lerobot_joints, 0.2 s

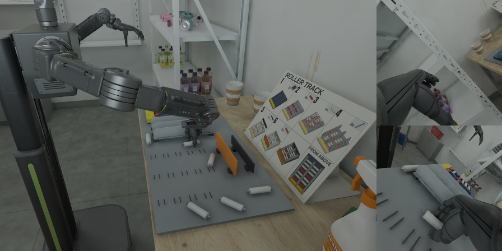R joints 83 56 -106 77 132 -62 -91, 506 -283 25, 0 0 -100, -7 100 0, 30, tips 13 18 104, 20 61 106, 5 61 105, -8 34 55, -18 33 50. L joints 133 116 -103 130 78 -68 16, 389 440 280, 31 0 -95, -95 0 -31, 81, tips 13 10 103, 18 -89 104, 3 -90 105, -11 -90 102, -24 -88 86. Torso joints 787. Base. Camera 252 -1100 541, 25 85 -46, 96 -28 0
{"right_j1.pos": 82.7, "right_j2.pos": 56.0, "right_j3.pos": -106.2, "right_j4.pos": 76.6, "right_j5.pos": 131.9, "right_j6.pos": -62.2, "right_j7.pos": -91.2, "right_grip.pos": 38, "right_thumb_x.pos": 12.7, "right_thumb_y.pos": 17.9, "right_thumb_z.pos": 104.4, "right_index_x.pos": 19.9, "right_index_y.pos": 61.2, "right_index_z.pos": 105.7, "right_middle_x.pos": 5.4, "right_middle_y.pos": 60.6, "right_middle_z.pos": 105.0, "right_ring_x.pos": -8.3, "right_ring_y.pos": 33.9, "right_ring_z.pos": 55.1, "right_little_x.pos": -17.8, "right_little_y.pos": 32.8, "right_little_z.pos": 49.7, "left_j1.pos": 132.6, "left_j2.pos": 116.1, "left_j3.pos": -103.4, "left_j4.pos": 130.3, "left_j5.pos": 77.6, "left_j6.pos": -67.7, "left_j7.pos": 15.9, "left_grip.pos": 100, "left_thumb_x.pos": 12.7, "left_thumb_y.pos": 10.3, "left_thumb_z.pos": 103.3, "left_index_x.pos": 17.7, "left_index_y.pos": -89.0, "left_index_z.pos": 104.3, "left_middle_x.pos": 3.3, "left_middle_y.pos": -89.5, "left_middle_z.pos": 105.2, "left_ring_x.pos": -10.6, "left_ring_y.pos": -90.1, "left_ring_z.pos": 102.1, "left_little_x.pos": -23.7, "left_little_y.pos": -87.9, "left_little_z.pos": 85.7, "t1.pos": 787.2, "forward.pos": 0.0, "left.pos": 0.0, "turn_left.pos": 0.0}

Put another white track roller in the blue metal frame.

{"right_j1.pos": 82.6, "right_j2.pos": 56.0, "right_j3.pos": -106.2, "right_j4.pos": 76.6, "right_j5.pos": 131.8, "right_j6.pos": -62.1, "right_j7.pos": -91.3, "right_grip.pos": 35, "right_thumb_x.pos": 12.8, "right_thumb_y.pos": 20.3, "right_thumb_z.pos": 104.4, "right_index_x.pos": 19.9, "right_index_y.pos": 58.3, "right_index_z.pos": 105.2, "right_middle_x.pos": 5.4, "right_middle_y.pos": 58.1, "right_middle_z.pos": 105.0, "right_ring_x.pos": -8.3, "right_ring_y.pos": 33.6, "right_ring_z.pos": 55.3, "right_little_x.pos": -17.6, "right_little_y.pos": 32.8, "right_little_z.pos": 49.6, "left_j1.pos": 132.6, "left_j2.pos": 116.1, "left_j3.pos": -103.4, "left_j4.pos": 130.3, "left_j5.pos": 77.6, "left_j6.pos": -67.7, "left_j7.pos": 15.9, "left_grip.pos": 100, "left_thumb_x.pos": 12.6, "left_thumb_y.pos": 10.3, "left_thumb_z.pos": 103.3, "left_index_x.pos": 17.8, "left_index_y.pos": -89.0, "left_index_z.pos": 104.3, "left_middle_x.pos": 3.3, "left_middle_y.pos": -89.5, "left_middle_z.pos": 105.2, "left_ring_x.pos": -10.6, "left_ring_y.pos": -90.1, "left_ring_z.pos": 102.1, "left_little_x.pos": -23.7, "left_little_y.pos": -87.9, "left_little_z.pos": 85.7, "t1.pos": 787.2, "forward.pos": 0.0, "left.pos": -0.1, "turn_left.pos": 0.0}
